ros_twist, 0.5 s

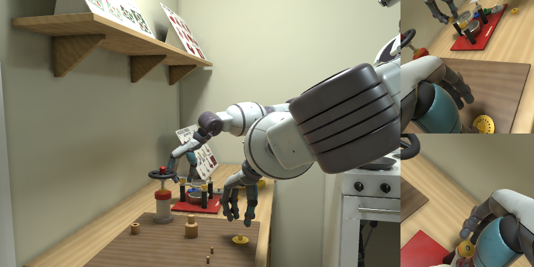R 843 -121 113, 0 -2 -100, 96 29 -1, 32, tips 21 32 153, 34 84 154, 9 85 154. L 528 151 86, 0 1 -100, -85 53 0, 40, tips 21 -28 153, 34 -88 154, 9 -88 154. Base. Camera 282 1089 457, 37 -92 -12, -93 -37 -1

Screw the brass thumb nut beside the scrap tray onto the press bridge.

right_twist: {linear: {x: 0.001, y: -0.002, z: -0.001}, angular: {x: 0.00, y: 0.00, z: 1.19}}
right_gripper: {position: 0.032}
right_thumb: {thumb_x: 0.000, thumb_y: 0.000, thumb_z: 0.000}
right_index: {index_x: 0.000, index_y: 0.000, index_z: 0.000}
right_middle: {middle_x: 0.000, middle_y: 0.000, middle_z: 0.000}
left_twist: {linear: {x: 0.000, y: 0.000, z: 0.000}, angular: {x: 0.00, y: 0.00, z: 0.00}}
left_gripper: {position: 0.040}
left_thumb: {thumb_x: 0.000, thumb_y: 0.000, thumb_z: 0.000}
left_index: {index_x: 0.000, index_y: 0.000, index_z: 0.000}
left_middle: {middle_x: 0.000, middle_y: 0.000, middle_z: 0.000}
cmd_vel: {linear: {x: 0.000, y: 0.000}, angular: {z: 0.000}}
